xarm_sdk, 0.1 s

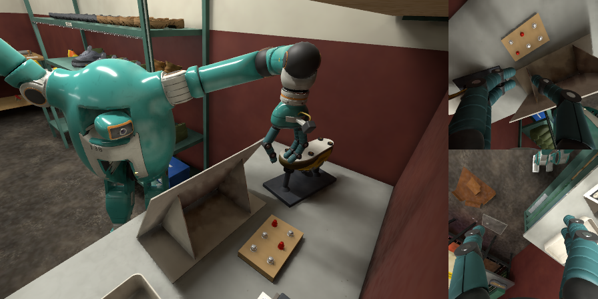R 364 -306 468, 0 0 -100, 0 100 0, 126, tips 0 -75 146, 12 74 147, -12 74 147. L 369 530 292, 0 0 -100, 18 -98 0, 26, tips 0 22 145, 12 -21 147, -12 -20 147. Base. Camera 850 334 600, -86 8 -51, 7 100 4
right.set_servo_cartesian([364.4, -305.8, 467.7, 180.0, 0.1, 180.0])
right.set_gripper_position(850)
right.move_thumb(0.0, -74.9, 145.6)
right.move_index(11.5, 73.6, 146.7)
right.move_middle(-11.5, 73.6, 146.7)
left.set_servo_cartesian([369.1, 529.6, 292.2, 179.7, 0.1, 10.4])
left.set_gripper_position(174)
left.move_thumb(0.0, 22.5, 145.3)
left.move_index(11.5, -20.6, 146.6)
left.move_middle(-11.5, -20.4, 146.6)
base.move(0.0, 0.0, 0.0)

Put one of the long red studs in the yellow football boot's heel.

right.set_servo_cartesian([364.7, -305.9, 467.6, 180.0, 0.1, 180.0])
left.set_servo_cartesian([365.5, 549.7, 246.1, 180.1, 0.3, 11.2])
left.set_gripper_position(177)
left.move_thumb(0.0, 22.6, 145.5)
left.move_index(11.5, -21.3, 146.9)
left.move_middle(-11.5, -21.3, 146.9)
